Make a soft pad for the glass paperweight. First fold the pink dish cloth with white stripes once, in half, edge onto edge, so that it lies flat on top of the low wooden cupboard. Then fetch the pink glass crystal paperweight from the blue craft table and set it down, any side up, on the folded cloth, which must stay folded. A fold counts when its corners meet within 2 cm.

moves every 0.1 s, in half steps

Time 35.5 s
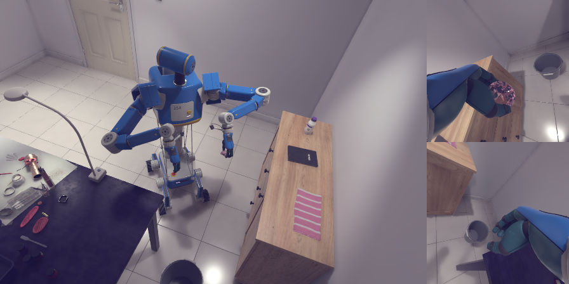C546 R481782461500600500539500408024t515527625i521566626m504567625e394763481 L555782494500600500461500592034t515485624i522434625m504438625e607726575

B569517529
B567517528
B565516527
B562515526
B559514525
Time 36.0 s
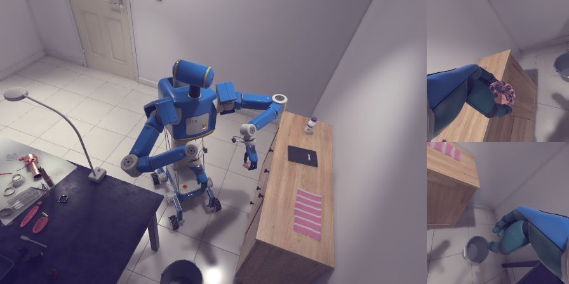C546 R518782434500600500548500412024t515527625i521566626m504567625e428763445 L587782475500600500452500588034t515485624i522434625m504438625e630726561

B554513523
B549512521
B544511518
B538509516
B532507514
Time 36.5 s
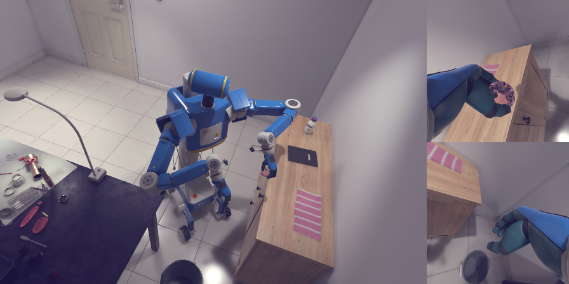C546 R546782417500600500555500416024t515527625i521566626m504567625e455763421 L612782463500600500445500584034t515485624i522434625m504438625e648726552

B525506511
B520505508
B513503505
hold
hold
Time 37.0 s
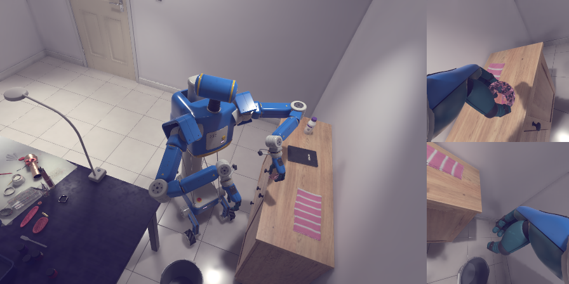C546 R556782411500600500557500418024t515527625i521566626m504567625e465763413 L621782459500600500443500582034t515485624i522434625m504438625e655726549

hold
hold
hold
hold
hold
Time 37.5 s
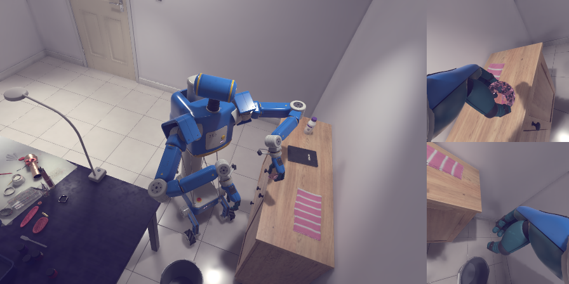C546 R556782411500600500557500418024t515527625i521566626m504567625e465763413 L621782459500600500443500582034t515485624i522434625m504438625e654726549

hold
L520502489
L547508473
L575514457
L589518451
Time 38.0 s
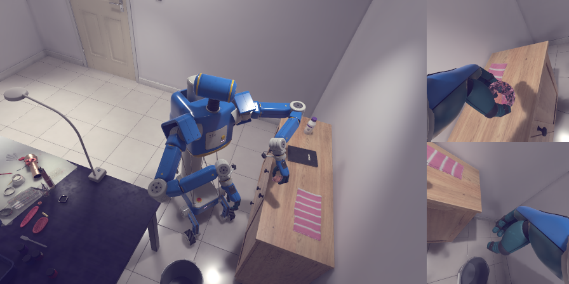C546 R555782412500600500557500418024t515527625i521566626m504567625e465763413 L628784455500600500443500582034t515485624i522434625m504438625e655728549

L597520448
L599520447
L598520444e500512471
L598520444e499514464
L597522443
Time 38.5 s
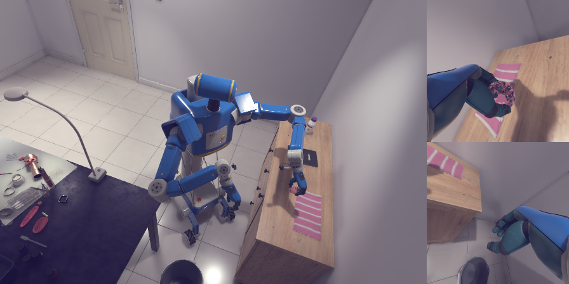C546 R556782412500600500557500418024t515527625i521566626m504567625e465763413 L653789441500600500443500582034t515485624i522434625m504438625e655732544

L595526447
L583532454
L570536462
L554546468
L543554474
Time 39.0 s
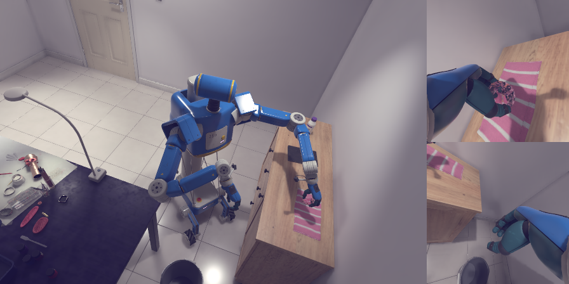C546 R556782412500600500557500418024t515527625i521566626m504567625e465763413 L672799430500600500443500582034t515485624i522434625m504438625e654739534

L530556483t504472493i498519493
L520546489
L511538494
L504532495e494514484
L500532500
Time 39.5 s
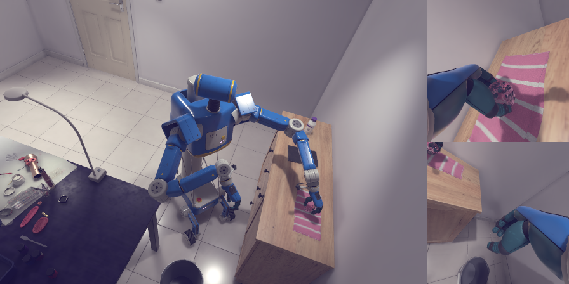C546 R556782412500600500557500418024t515527625i521566626m504567625e465763413 L678811427500600500443500582034t516485624i521434625m504438625e652745529

L499528502
L497518501
L497506501t501472494i499519494
hold
hold
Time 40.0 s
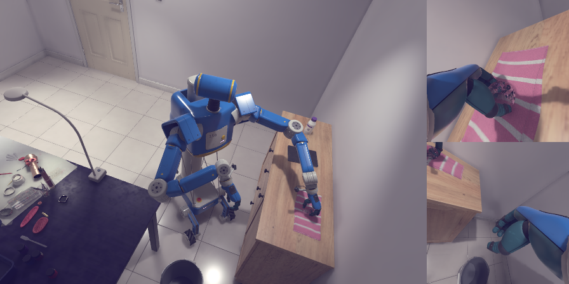C546 R556782412500600500557500418024t515527625i521566626m504567625e465763413 L678816427500600500443500582034t516485624i520434625m504438625e652747528

L499494502
hold
hold
L499494502
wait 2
Lt500472494
hold
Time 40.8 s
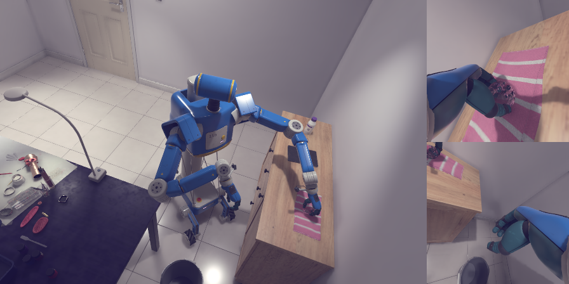C546 R556782412500600500557500418024t515527625i521566626m504567625e465763413 L678815427500600500443500582034t515485624i520434625m504438625e652747528

hold
Lt501485498i500510497m501504499
Lt501500500i500499500m500501500
Lt501502500i500498500m500498500
Lt501504500i500496500m500496500
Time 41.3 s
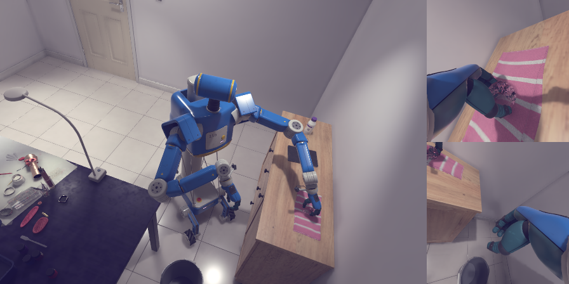C546 R556782412500600500557500418024t515527625i521566626m504567625e465763413 L678815427500600500443500582039t515488624i520432626m504437625e652747528

Lt500508500i500487500m500489500
Lt500512499i500480499m500483500
Lt500505500i501486500m500484500
Lt500498500i501494500m500488500
hold
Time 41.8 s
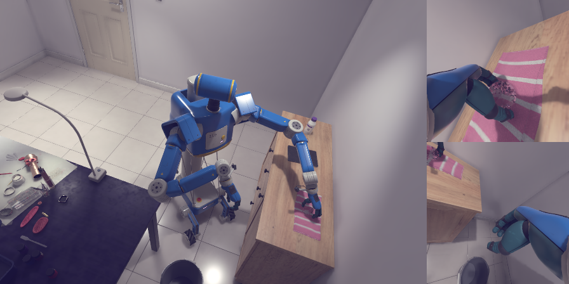C546 R556782412500600500557500418024t515527625i521566626m504567625e465763413 L678815427500600500443500582064t515494624i521414626m504417625e652747528

Lm500497500
L499484502
L499462502
L499438502
L497424503
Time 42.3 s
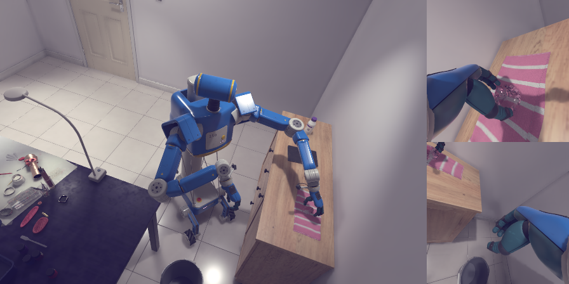C546 R556782412500600500557500418024t515527625i521566626m504567625e465763413 L678808427500600500443500582063t515492624i521414626m504415625e652745529

L493420510
L485422517
Re498500499 L475426535e509458537
L462432555e510454560
L451440574
